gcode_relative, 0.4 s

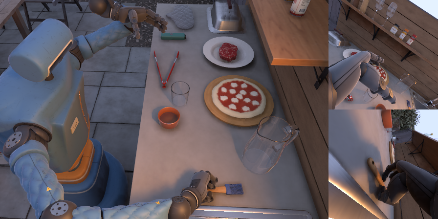R 730 -307 6, 66 8 -74, 5 99 15, 5, tips 17 29 108, 25 57 109, 6 44 66, -13 42 59. L 497 138 339, 60 -73 -34, -77 -63 0, 96, tips 17 13 122, 29 -106 124, 6 -107 125, -18 -107 121. Camera 585 -653 840, -3 64 -77, 100 5 0

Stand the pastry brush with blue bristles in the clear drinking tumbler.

T1 G91 G1 X-2.0 Y0.5 Z-0.1 A0.0 B0.0 C0.0 S0.0
T2 G91 G1 X0.0 Y-0.1 Z0.0
